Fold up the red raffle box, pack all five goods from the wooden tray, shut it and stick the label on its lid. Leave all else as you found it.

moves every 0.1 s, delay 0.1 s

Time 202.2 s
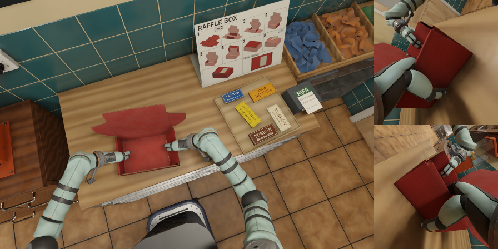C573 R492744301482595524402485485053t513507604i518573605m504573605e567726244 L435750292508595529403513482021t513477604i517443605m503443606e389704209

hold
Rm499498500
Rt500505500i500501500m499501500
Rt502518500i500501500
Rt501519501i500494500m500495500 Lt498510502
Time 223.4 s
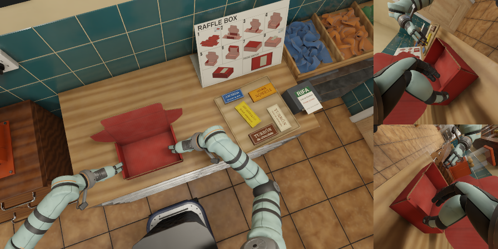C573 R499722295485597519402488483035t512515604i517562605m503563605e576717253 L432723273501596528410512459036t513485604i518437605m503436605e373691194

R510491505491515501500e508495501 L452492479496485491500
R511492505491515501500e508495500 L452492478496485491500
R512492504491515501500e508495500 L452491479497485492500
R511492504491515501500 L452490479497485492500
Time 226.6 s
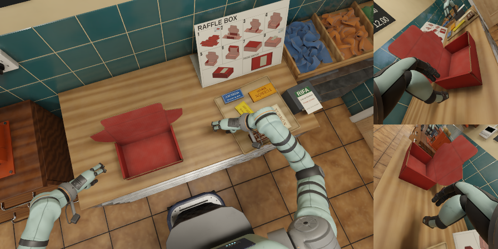C573 R539718312486599502403486519035t512515604i517563605m503563605e616712267 L424716268516597521442526423035t512484604i518437605m503436605e398672170

R520531539501495504500
R519532538501495504500
R516535532501496503500e482506503
R512538524502497502500
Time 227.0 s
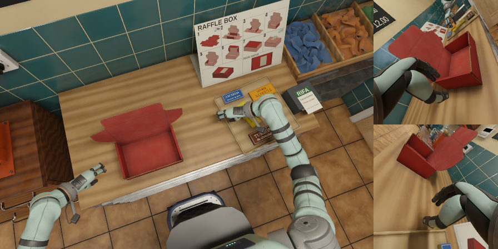C573 R546732329479598501403479512035t512515604i517563605m503563605e612715267 L424715268515597521442526423035t512484604i518437605m503436605e398672170

R506535512
R502529503501500500500
R498516498
R493504496
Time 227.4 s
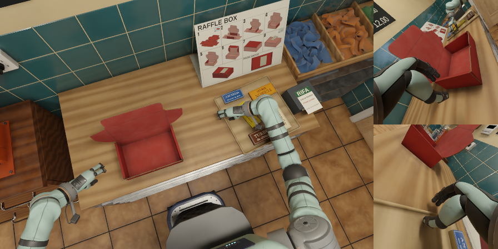C573 R548747333477597502403477509035t512515604i517563605m503563605e606718266 L424716268516597521442526423035t512484604i518437605m503436605e398672169

R488501496
R484501498
R478501500t502502501
R473502500t502507501
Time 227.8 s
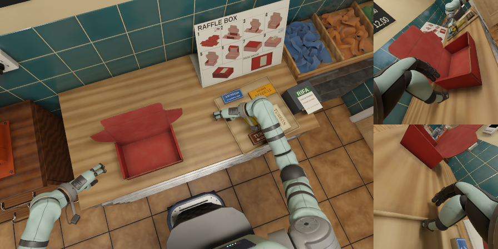C573 R541747333478598502403478509042t511508604i517563605m503563605e602718267 L424715267515597521442526423035t512484604i518437605m503436605e398672170

R471503500t503510500
R470503500t503513500
R474503500t503515500
R479503500t503515500
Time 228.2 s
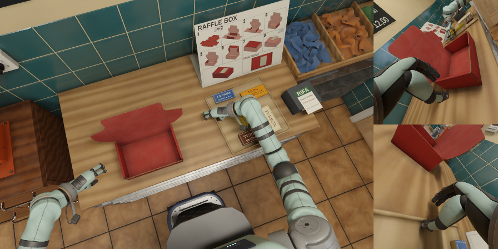C573 R531747333479598502403479509041t512509605i517563605m503563605e597718269 L424715267515597521442526423035t512484604i518437605m503436605e398672170

R485503500t502514499
R491502500t502513499
R497497499
R502489500t500510499e500501500
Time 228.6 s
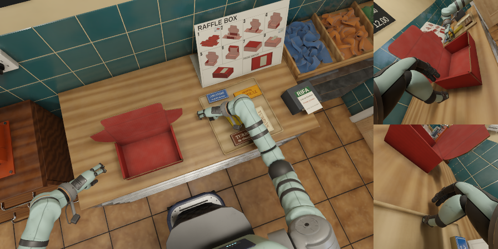C573 R526747334479598502403479509033t514517605i517563605m503563605e593718271 L424716268515597521442526423035t512484604i518437605m503436605e398672170

R507474501t500506499
R510464502t499497500
R508475501t499492500
R504491500
